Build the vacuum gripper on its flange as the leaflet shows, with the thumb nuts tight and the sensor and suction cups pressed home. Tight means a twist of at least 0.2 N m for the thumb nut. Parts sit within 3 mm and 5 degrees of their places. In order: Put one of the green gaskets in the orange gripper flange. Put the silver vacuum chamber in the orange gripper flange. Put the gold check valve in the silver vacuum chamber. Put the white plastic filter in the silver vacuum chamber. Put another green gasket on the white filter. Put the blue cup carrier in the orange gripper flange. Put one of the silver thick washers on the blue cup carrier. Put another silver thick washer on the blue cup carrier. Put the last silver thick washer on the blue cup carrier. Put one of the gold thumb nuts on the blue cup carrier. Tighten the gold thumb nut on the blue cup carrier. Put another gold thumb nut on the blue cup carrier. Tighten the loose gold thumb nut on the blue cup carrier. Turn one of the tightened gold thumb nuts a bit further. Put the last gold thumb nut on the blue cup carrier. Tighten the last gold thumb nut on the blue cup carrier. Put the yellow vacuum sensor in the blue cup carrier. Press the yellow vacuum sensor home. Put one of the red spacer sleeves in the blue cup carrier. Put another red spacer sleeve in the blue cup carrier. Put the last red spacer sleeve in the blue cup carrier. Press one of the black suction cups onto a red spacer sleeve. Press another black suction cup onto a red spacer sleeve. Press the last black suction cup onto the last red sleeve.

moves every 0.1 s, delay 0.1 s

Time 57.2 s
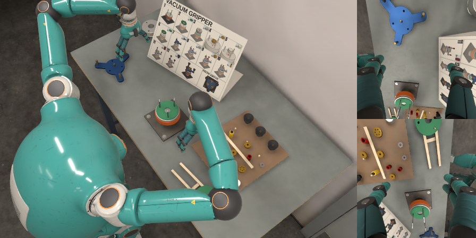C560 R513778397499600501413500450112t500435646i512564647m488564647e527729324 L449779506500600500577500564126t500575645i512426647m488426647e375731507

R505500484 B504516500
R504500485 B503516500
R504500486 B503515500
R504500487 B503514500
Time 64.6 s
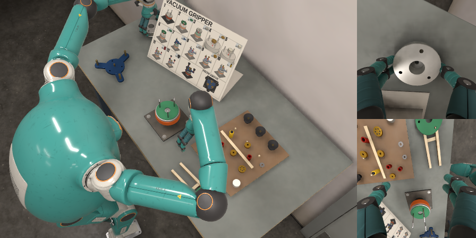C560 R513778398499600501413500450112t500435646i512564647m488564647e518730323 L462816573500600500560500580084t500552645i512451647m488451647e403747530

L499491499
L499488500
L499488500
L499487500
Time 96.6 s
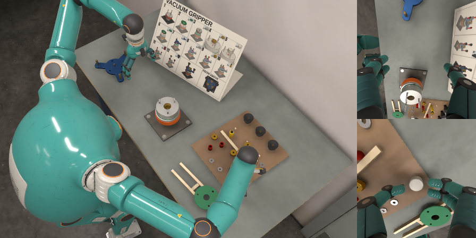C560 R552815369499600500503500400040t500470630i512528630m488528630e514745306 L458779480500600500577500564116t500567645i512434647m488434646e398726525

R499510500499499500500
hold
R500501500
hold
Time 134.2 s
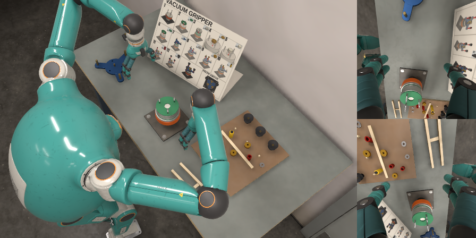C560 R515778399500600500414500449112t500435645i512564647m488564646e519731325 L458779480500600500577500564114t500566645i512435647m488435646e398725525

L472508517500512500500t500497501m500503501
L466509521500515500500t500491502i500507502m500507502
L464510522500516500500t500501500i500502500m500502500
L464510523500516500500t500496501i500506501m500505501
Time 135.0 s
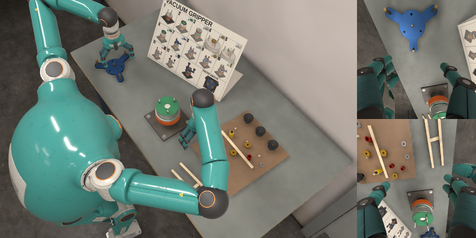C560 R515778399500600500414500449112t500435645i512564647m488564646e519731325 L431787497500600500596500529102t500561646i512441647m488441647e361730523

L473520521500512500500e465507483
Re499497500 L475526522500510500500
L478528521500509500500
L481526519501507500500
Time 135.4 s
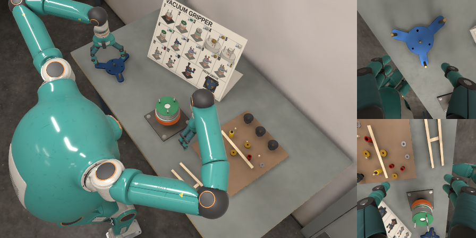C560 R515778399500600500414500449112t500435645i512564647m488564646e519731325 L419795506500600499599500511105t500562646i512439646m488439647e345733516

L486521514501505501500
L490514510500504500500
L495507505500503500500
L498502502
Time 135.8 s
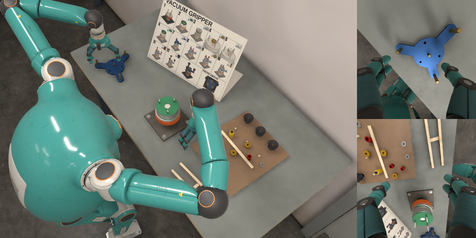C560 R515778399500600500414500449112t500435645i512564647m488564646e519731325 L413804512500600499600500502105t500562646i512439646m488439647e340732512

L500500500
hold
hold
L500503500
L499505501
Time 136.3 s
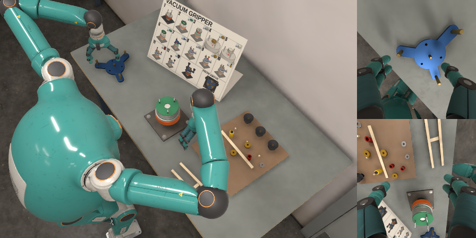C560 R515778399500600500414500449112t500435645i512564647m488564646e519731325 L413805513500600500600500501105t500562646i512439646m488439647e339732512

L499508501500499500500
L499509501
L499510501
L499510501e501503501
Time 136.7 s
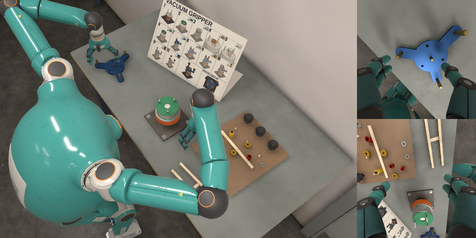C560 R515778399500600500414500449112t500435645i512564647m488564646e519731325 L412808513500600500600500502105t500562646i512439646m488439647e340732512

L499510500
L499510500
L500509500
L500508500
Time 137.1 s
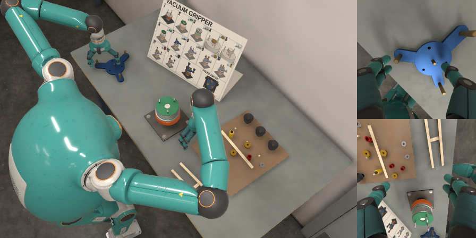C560 R515778399500600500414500449112t500435645i512564647m488564646e519731325 L412812513500600500600500502105t500562646i512439646m488439647e340732513

L500506501
L500504500
L500502500
hold
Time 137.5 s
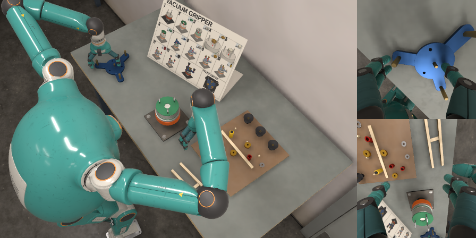C560 R515778399500600500414500449112t500435645i512564647m488564646e519731325 L412815513500600500600500502105t500562646i512439646m488439647e341732513

hold
Lt500495500i500505500m500504500
L500501500t500487500i500512500m500512500
Li500512500
Li500505500m500511500
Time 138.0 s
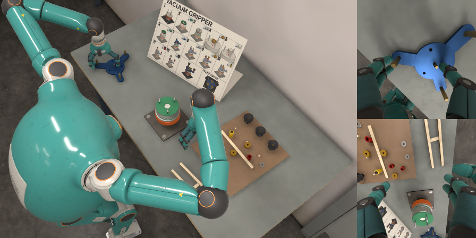C560 R515778399500600500414500449112t500435645i512564647m488564646e519731325 L412815513500600500600500502096t500557646i512444646m488443647e341732513

Lt500495500m500505500
Lt500505500i500503500m500501500
Lt500499500i500508500m500504500
Lt500492501i500512500m500508500
Lt500489501i500513501m500509500
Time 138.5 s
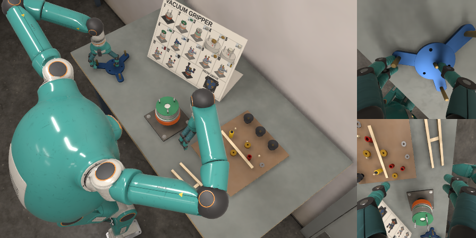C560 R515778399500600500414500449112t500435645i512564647m488564646e519731325 L412816513500600500600500502084t500553646i512450646m488454647e341732513

Lt500484499i500517499m500512499
Li500518499m500510499
Li500519499
Lt500490500i500516500m500501500
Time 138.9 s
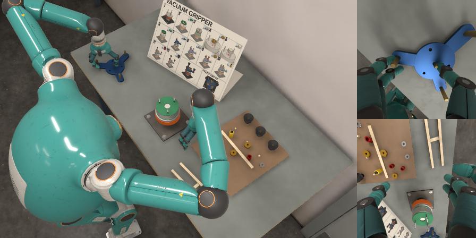C560 R515778399500600500414500449112t500435645i512564647m488564646e519731325 L412816513500600500600500502075t500550646i512450646m488466646e341732514

Lt500493500i500514500m500496501
Lt500495500i500512500m500494501
Lt500497500i500511500m500494500
Lt500497500i500510500
Lt500498500i500509500m500497500
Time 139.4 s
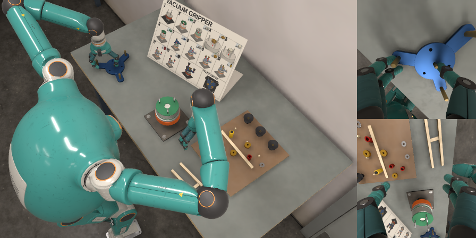C560 R515778399500600500414500449112t500435645i512564647m488564646e519731325 L412816513500600500600500502078t500551646i512451646m488463647e342732514

Li500508500m500497500
L500500500t500498500
L500498500
L500496500i500507500
L501495500
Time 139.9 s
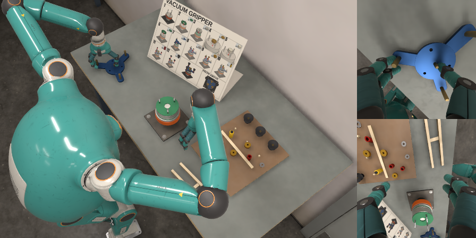C560 R515778399500600500414500449112t500435645i512564647m488564646e519731325 L412816513500600500600500502080t500553645i512451646m488459646e341732513

L501495500
L500495501
L500494501
hold
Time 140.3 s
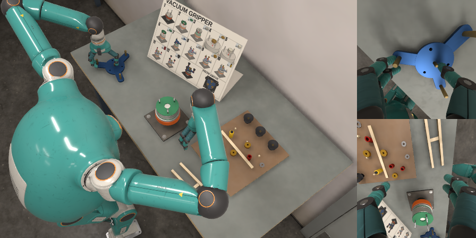C560 R515778399500600500414500449112t500435645i512564647m488564646e519731325 L412814514500600500600500502081t500553645i512452646m488459646e341732513

Lt500496500
Lt500498500
hold
Lt500499500i500504500
Li500501500
Lt500501500i500499500m500499500
Lt500502500i500498500m500497500
Lt500504500i500497500m500496500
Lt500505500i500495500m500495500
Lt500510500i500489500m500484500
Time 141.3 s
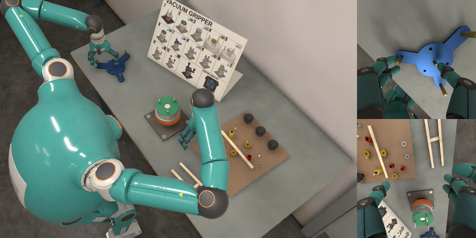C560 R515778399500600500414500449112t500435645i512564647m488564646e519731325 L412813514500600500600500502082t500553645i512451646m488457646e340732513

Lt500506500i500491500
Lt500503500
hold
hold
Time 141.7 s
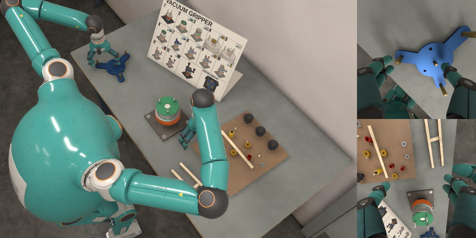C560 R515778399500600500414500449112t500435645i512564647m488564646e519731325 L412813514500600500600500502101t500561645i512442647m488443647e340732513

hold
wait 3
L502502499501500500500
L503504498
L503505499
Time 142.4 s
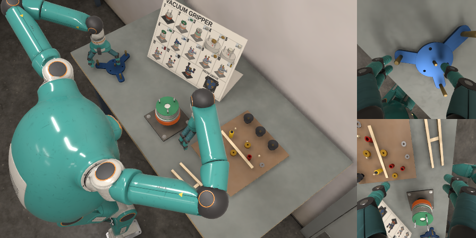C560 R515778399500600500414500449112t500435645i512564647m488564646e519731325 L412813513500600501600500502102t500560645i512441646m488441646e341732513

L501505500
L500506500
L500506500
hold
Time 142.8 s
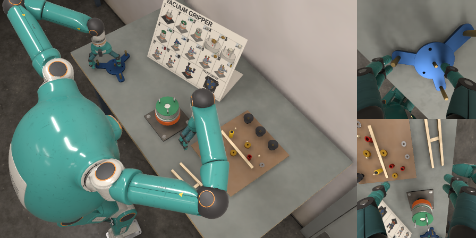C560 R515778399500600500414500449112t500435645i512564647m488564646e519731325 L413816513500600501600500502102t500560645i512441646m488441646e342732514

L500501500
hold
hold
L500500500
hold
Lt500499500
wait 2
Lt500494500i500505500m500506500
hold
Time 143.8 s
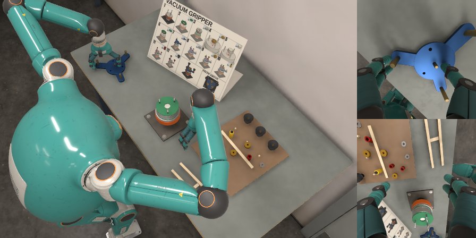C560 R515778399500600500414500449112t500435645i512564647m488564646e519731325 L413816513500600501600500502102t500560645i512441646m488441646e342732514

Li500505500
Li500506500m500506500
Li500506500m500506500
Lt500497500i500506500m500506500
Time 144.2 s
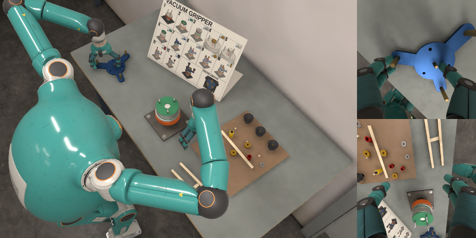C560 R515778399500600500414500449112t500435645i512564647m488564646e519731325 L413816513500600501600500502092t500556645i512447646m488447646e342732514

Lt500496500i500501500m500506500
Lt500495500m500506500
Lt500495500m500506500
Lt500495500m500505500
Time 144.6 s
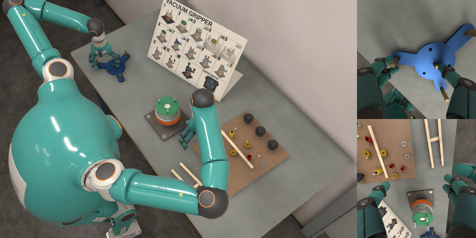C560 R515778399500600500414500449112t500435645i512564647m488564646e519731325 L413816513500600501600500502084t500552645i512448646m488456646e342732514

L500499500t500500501m500505500
Lm500505500
Lm500505500
Lm500505500
Lm500505500
